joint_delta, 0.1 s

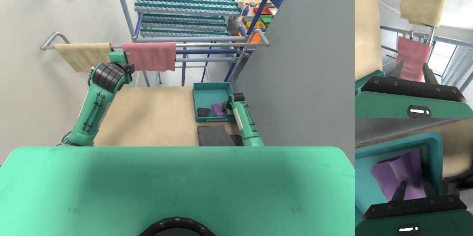R joints 15 20 -9 80 21 -88 93, 569 -358 43, 6 0 -100, -100 -2 -6, 46. L joints 26 29 -25 134 3 -87 -52, 593 218 475, 91 2 -41, 41 0 91, 50. Torso joints 860. Base. Head 0 62. Camera 119 0 831, 47 0 -88, 0 -100 0

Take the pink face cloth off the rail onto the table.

R499501501506501496501500 B500500500 E500500
